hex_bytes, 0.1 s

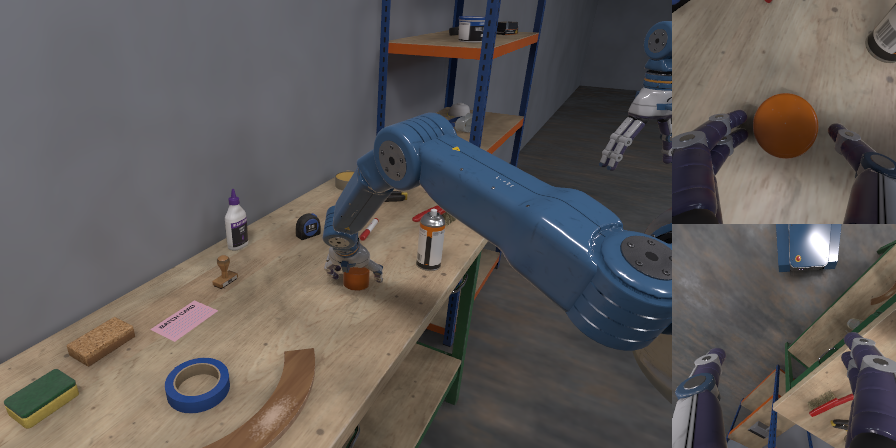R 638 316 971, 0 100 0, -97 0 -23, 126, tips 0 -75 146, 12 74 147, -12 74 147. L 51 627 1012, 16 82 55, 96 0 -28, 90, tips 0 59 146, 12 -48 147, -12 -48 147. Camera 1558, 0 44 90, 100 -1 0

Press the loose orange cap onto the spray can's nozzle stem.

8008008008008008000008008008008008008008008008008008008008008008004FD80080080080080E80080080E800
